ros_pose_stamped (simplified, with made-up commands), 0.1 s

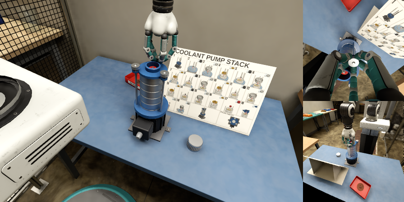R 517 -82 307, -1 0 -100, -27 -96 0, 21, tips 0 -19 146, 18 -6 146, 11 15 146, -10 15 147, -17 -6 147. Base. Camera 34 -304 584, 66 33 -68, 48 -88 3
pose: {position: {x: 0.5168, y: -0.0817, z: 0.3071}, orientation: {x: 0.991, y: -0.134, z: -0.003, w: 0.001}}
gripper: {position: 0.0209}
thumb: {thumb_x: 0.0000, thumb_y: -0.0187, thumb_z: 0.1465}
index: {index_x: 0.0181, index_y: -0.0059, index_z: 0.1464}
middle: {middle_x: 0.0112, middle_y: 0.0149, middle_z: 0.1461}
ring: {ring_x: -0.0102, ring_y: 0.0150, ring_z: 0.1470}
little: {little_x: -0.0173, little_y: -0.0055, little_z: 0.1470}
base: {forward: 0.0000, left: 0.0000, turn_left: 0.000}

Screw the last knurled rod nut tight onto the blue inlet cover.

pose: {position: {x: 0.5166, y: -0.0819, z: 0.3070}, orientation: {x: 0.935, y: -0.356, z: -0.001, w: 0.002}}
gripper: {position: 0.0061}
thumb: {thumb_x: 0.0000, thumb_y: -0.0054, thumb_z: 0.1396}
index: {index_x: 0.0009, index_y: 0.0017, index_z: 0.1362}
middle: {middle_x: 0.0004, middle_y: -0.0002, middle_z: 0.1360}
ring: {ring_x: -0.0011, ring_y: -0.0025, ring_z: 0.1364}
little: {little_x: 0.0016, little_y: -0.0010, little_z: 0.1359}
base: {forward: 0.0000, left: -0.0002, turn_left: 0.000}
